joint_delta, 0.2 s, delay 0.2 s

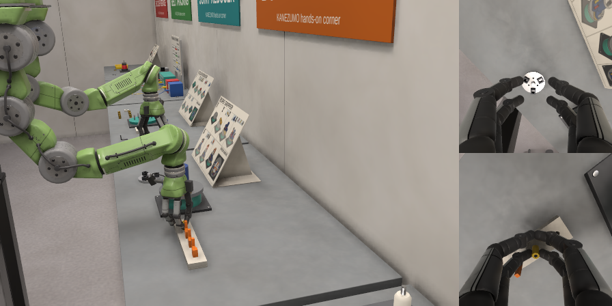R joints 1 -10 32 80 135 128 79, 458 -204 40, 0 1 -100, 58 82 1, 0, tips 18 -7 144, 18 5 143, -18 12 146, -18 -12 146. L joints 20 -22 78 54 126 140 -110, 452 334 160, 0 0 -100, 81 -58 0, 39, tips 18 28 147, 18 -27 146, -18 -28 146, -18 28 147. Torso joints 843. Base. Camera 304 -1471 645, 23 93 -30, 97 -25 -3

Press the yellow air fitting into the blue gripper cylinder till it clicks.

R500487537509464555464500t500507497i500491496m500482492r500517493 L500499500500500500500501t500500500i500500500m500499500r500500500
